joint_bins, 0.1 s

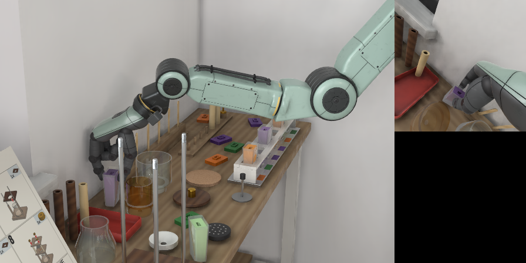R joints -76 33 70 -10 -64 16, 272 702 72, 2 5 -100, 49 87 5, 11, tips 20 34 149, 21 76 150, 8 52 82, -13 49 73. Torso joints 653. Base. Camera -1054 955 681, 88 -30 -35, -32 -95 1

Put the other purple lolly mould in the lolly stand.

128 128 128 128 128 128 0 128 128 128 128 128 128 128 128 126 128 128 127 128 128 128 128
